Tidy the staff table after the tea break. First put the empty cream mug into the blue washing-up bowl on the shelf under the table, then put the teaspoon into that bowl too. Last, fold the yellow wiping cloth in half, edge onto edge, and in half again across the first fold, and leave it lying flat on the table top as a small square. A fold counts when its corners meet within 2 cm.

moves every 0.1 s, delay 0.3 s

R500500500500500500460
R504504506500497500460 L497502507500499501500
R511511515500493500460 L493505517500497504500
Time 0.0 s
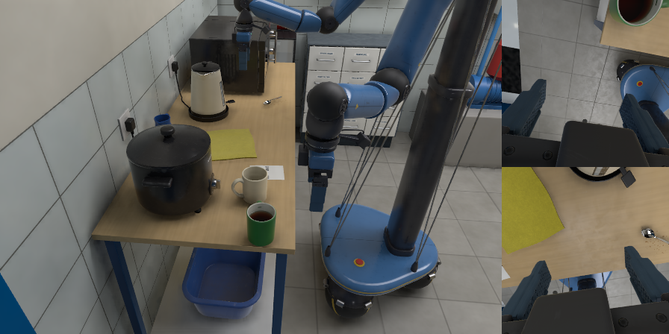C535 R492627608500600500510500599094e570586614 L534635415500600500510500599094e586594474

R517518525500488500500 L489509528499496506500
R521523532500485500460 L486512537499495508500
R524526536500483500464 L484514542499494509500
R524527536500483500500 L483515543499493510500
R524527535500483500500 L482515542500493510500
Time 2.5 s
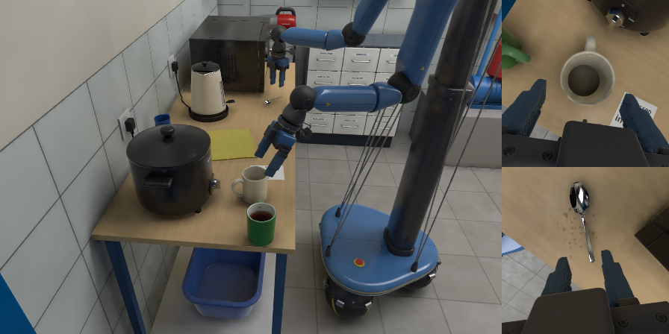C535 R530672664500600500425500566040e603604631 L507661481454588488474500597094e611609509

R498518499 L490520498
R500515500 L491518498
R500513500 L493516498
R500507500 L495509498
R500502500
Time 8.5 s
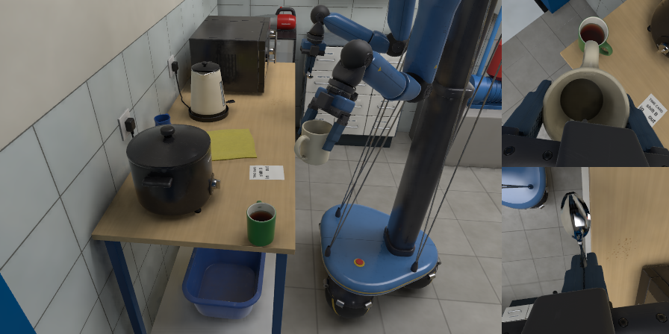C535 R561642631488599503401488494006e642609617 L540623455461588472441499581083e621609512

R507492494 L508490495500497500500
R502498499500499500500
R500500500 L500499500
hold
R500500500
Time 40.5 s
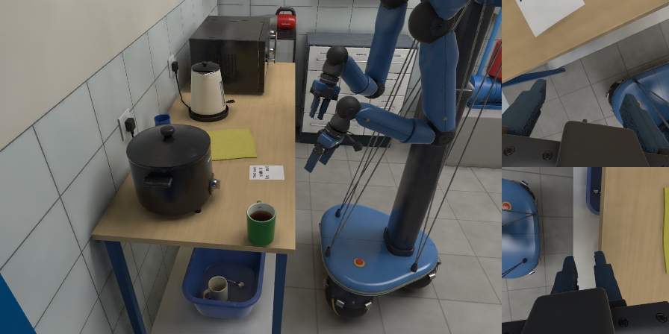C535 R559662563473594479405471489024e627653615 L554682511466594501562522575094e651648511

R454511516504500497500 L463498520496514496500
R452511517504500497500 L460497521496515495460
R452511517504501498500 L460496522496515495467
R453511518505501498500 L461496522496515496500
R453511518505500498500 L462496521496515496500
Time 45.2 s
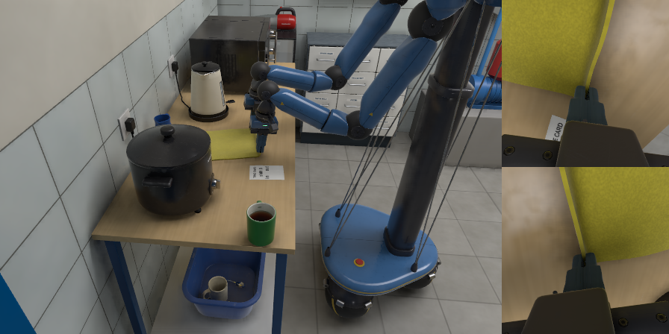C535 R503684588489599499401489487003e585640607 L508684542489599498599512513003e588647521

R548490508500500500500 L546492508501500502500
R523478505499500504500 L528485505502500504500
R494466501498500508500 L507478502502500506500
R470467497498500507500 L481478498502500505500
R456476494 L460482495501500503500
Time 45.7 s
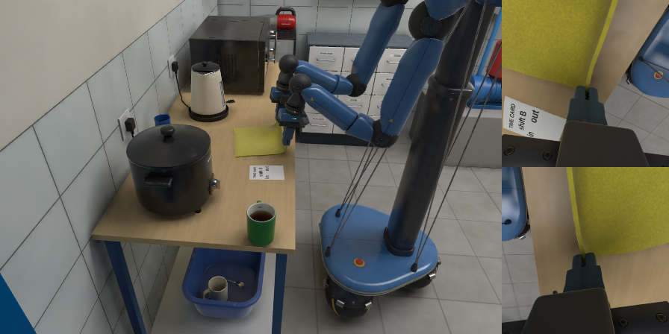C535 R529678592487599498402487487003e607650612 L532679546484599500598516513003e608653516

R450490493501501498500 L452492494499500499500
R450501493502500494500 L452502494498500496500
R456509494501500494500 L458508494498500495500
R463513495501500496500 L465512495498500495500
R471515497 L474513496498500496500
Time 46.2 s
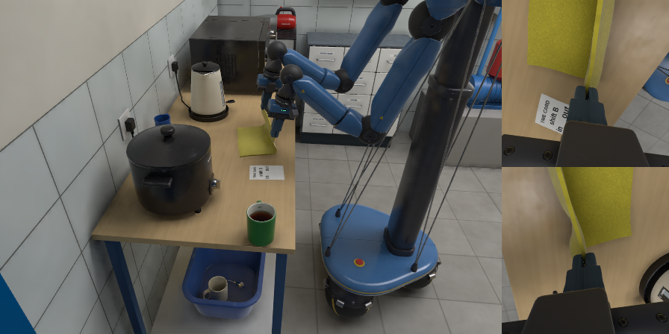C535 R509666590483598497402483488003e592644609 L517671544480598502597520513003e598651519

R479514498500500499500 L481512497498500497500
R489509499 L490507499499500498500
hold
hold
hold
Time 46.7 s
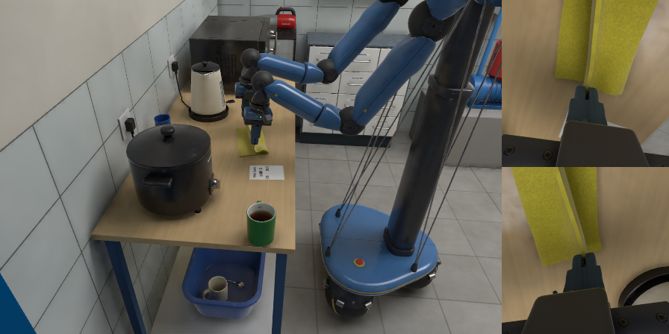C535 R492673588490599498401490487003e575633606 L501677542489599498599511513003e581644522

hold
R496507498501502499500 L494504497500502499500
R491514496501504498500 L488507494500504498500
R489517495500504498500 L486509494500504497500
R490516496500504498500 L487510496500503497500
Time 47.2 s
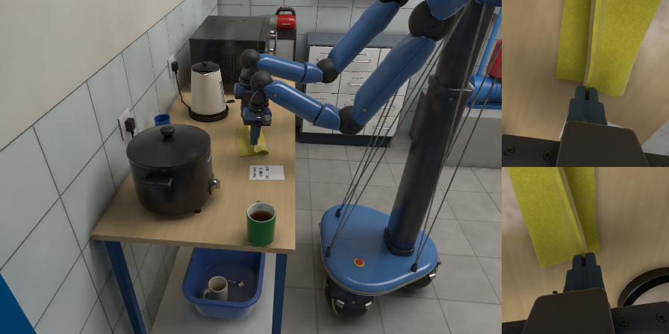C535 R491674588489599499401489488003e574632606 L501677542489599499599511512003e580644522

R492513498500502497500 L491509497500502497500
R494510499500501498513 L494507498500501498513
R497505500500500499500 L498504499
L500501500
hold
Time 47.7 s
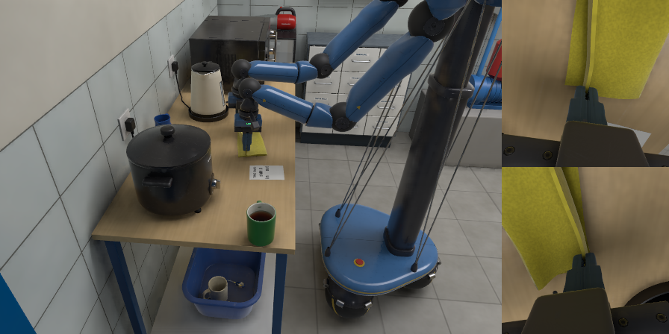C535 R486683586494600500400494493003e568627604 L494683539495600499600505507003e574640522

R500500500
hold
R500497500 L500497500
R499485500500501501500 L500486499500500501500
R499475500500503502525 L501474494500499503500
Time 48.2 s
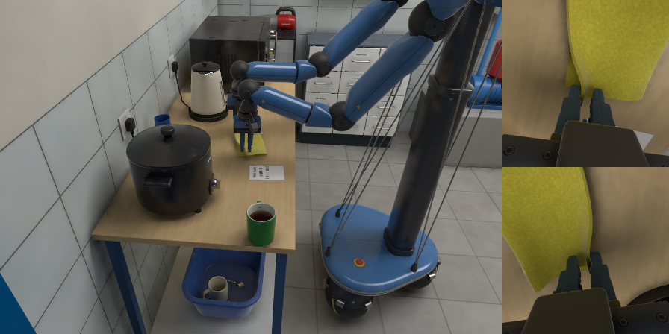C535 R486684586495600500400495493016e567625604 L493683539495600499600505507016e573640522

R502478501499508501500 L512475480500497504500
R505487501498514499500 L524484466500495504500
R507494502498517498500 L530492458499493504500
R508499502498518497500 L532495456499493504500
R508501502498518497500 L532497456499493504500
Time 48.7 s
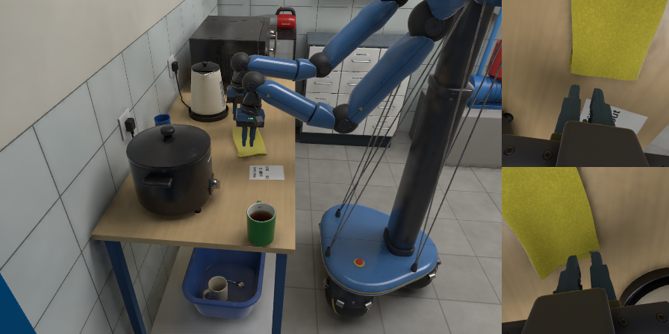C535 R486675586494600499400494503017e567626604 L497674533490600499599510510016e575641521

R508501502497517497500 L532498456499493504500
R508501502497517497500 L532498456499493504500
R507501502498517497500 L532497456499493504500
R507501502498517497500 L532497456499493504500
R508501502498517498500 L531497457499493504500
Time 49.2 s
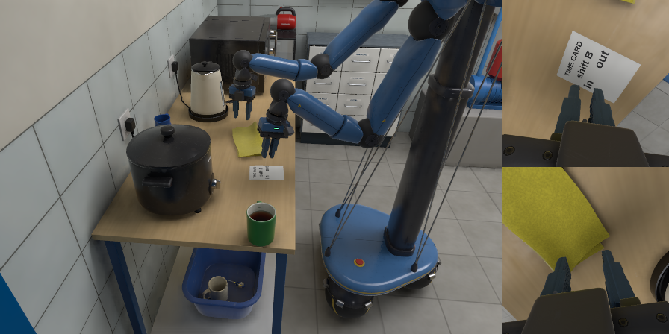C535 R490675587498600496407500536041e569627606 L514672509482598496596519522016e594650512

R508501502498517498500 L526498465499494503500
R507500502497517497500 L519499475499496502500
R507501502497517497500 L509499486500498501500
R507501502498517497500 L503500496500499500500
R507501502498517497500 L500500500
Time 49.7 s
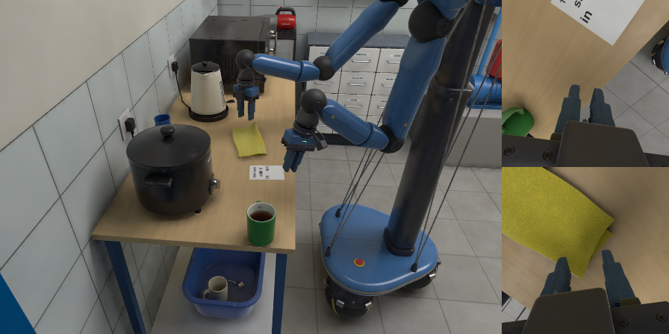C535 R494675588500600492424506565041e571630607 L529670488475597493591526533016e610653509

R507501502497518497500
R507501502497517497500
R507500502498517497500
R507500502498517498500
R507501501498517498500
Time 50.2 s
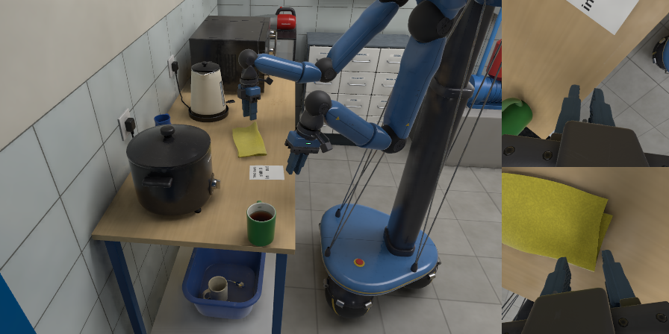C535 R498676589502599486450513586041e574633609 L531670485475596493590526534016e612653509

R507501501498517497500
R506500502497517497500
R506501502498513498500
R504500501499509499500
R502500500499505499500
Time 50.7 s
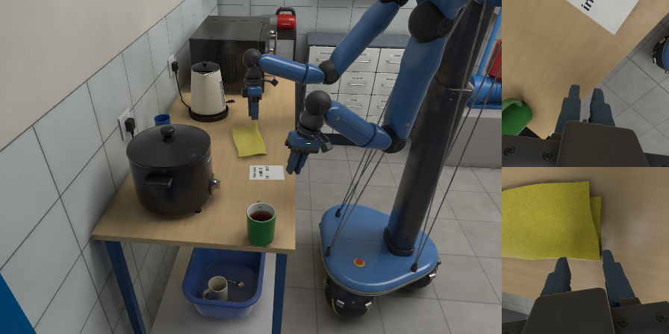C535 R502676590502598482481518597041e578636611 L531670485475596493590526534016e612653509

hold
hold
hold
R495511501
R491522502
R494522502
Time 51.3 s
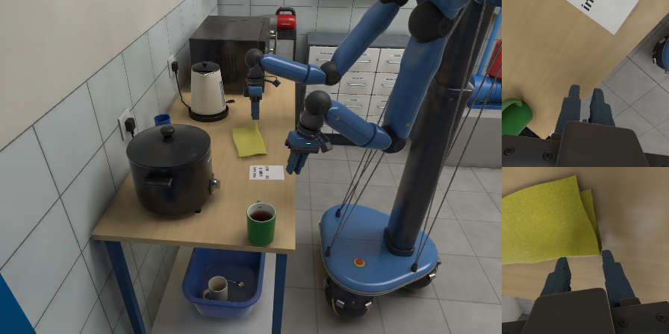C535 R503676591501598479494521598041e580637612 L531670485475596493590526534016e612653509

R500516501
R505513500
R507512500
R505509501500500500500
hold
